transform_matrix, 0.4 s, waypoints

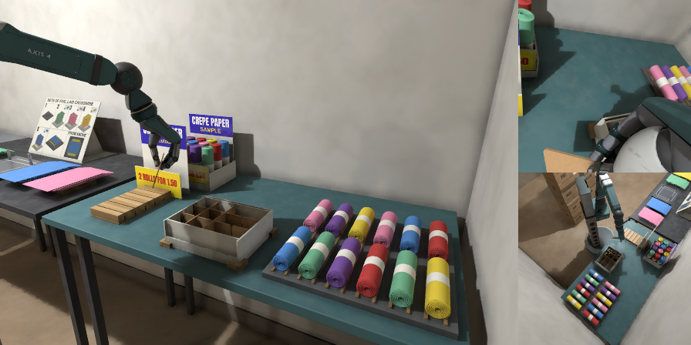R 96 -528 168, 21 21 -95, -27 -92 -27, 0, tips 15 41 124, 21 53 125, 4 53 125. Base. Camera -785 -343 432, 83 -46 -32, -49 -87 0
matrix: 0.938 -0.273 0.215 0.096 -0.317 -0.925 0.211 -0.528 0.141 -0.266 -0.954 0.168; gripper: 0.000; thumb: 0.015 0.041 0.124; index: 0.021 0.053 0.125; middle: 0.004 0.053 0.125
base: 0.000 0.000 0.000

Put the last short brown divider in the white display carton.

matrix: 0.735 -0.590 0.335 0.007 -0.578 -0.803 -0.146 -0.584 0.355 -0.087 -0.931 0.164; thumb: 0.016 0.060 0.116; index: 0.020 0.042 0.121; middle: 0.004 0.045 0.122
